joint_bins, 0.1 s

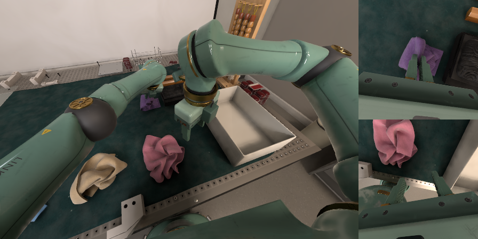R joints 103 33 -77 128 144 -125 105, 367 -107 1000, 0 -1 -100, 55 -83 1, 59. L joints 92 -16 -91 20 81 -86 80, 715 33 877, 45 27 -85, 23 -96 -18, 7. Torso joints 260. Base. Camera 175 -17 1290, 63 -15 -76, -23 -97 0

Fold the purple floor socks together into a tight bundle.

128 128 128 128 128 128 128 137 128 127 128 127 128 129 127 11 128 128 128 128
